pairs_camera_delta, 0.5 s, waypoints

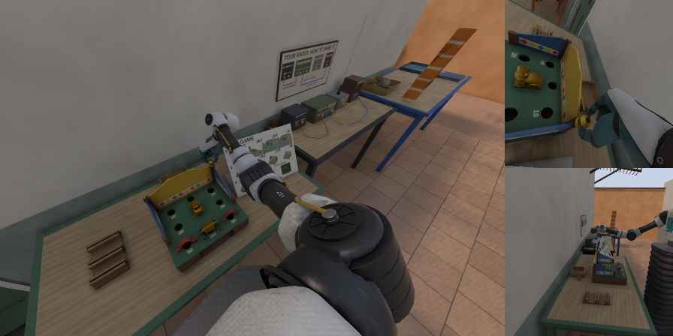R -202 -35 823, 0 69 73, -100 6 -5, 12, tips 16 28 125, 16 65 126, 7 45 69, -10 42 62, -22 41 56. Base. Head -46 46. Camera 784, 0 -69 -72

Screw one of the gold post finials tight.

position x=+0 y=+1 z=-1 rotation rx=+0.0 ry=+0.0 rz=+0.0 grip=+5 thumb thumb_x=-9 thumb_y=-2 thumb_z=+0 index index_x=+9 index_y=+2 index_z=+0 middle middle_x=+0 middle_y=+0 middle_z=-1 ring ring_x=+0 ring_y=+0 ring_z=+0 little little_x=+1 little_y=+0 little_z=-1 | base forward=+0 left=+0 turn_left=+0.0
